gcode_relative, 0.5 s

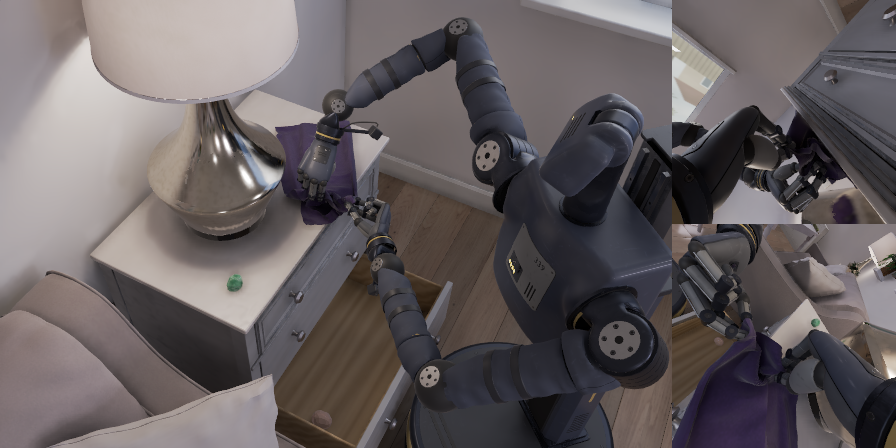R 396 -469 785, 17 -7 -98, 53 85 3, 0, tips 15 39 125, 24 48 125, 6 48 126, -10 43 56, -22 42 51. L 327 -413 784, 50 -87 5, 85 50 18, 0, tips 13 -40 125, 24 -48 125, 6 -50 127, -10 -43 56, -22 -42 51. Camera 692 661 2007, -19 -63 -75, -96 28 1

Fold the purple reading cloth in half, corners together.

T1 G91 G1 X-8.3 Y-7.3 Z3.9 A0.0 B0.0 C-0.4 S0.0
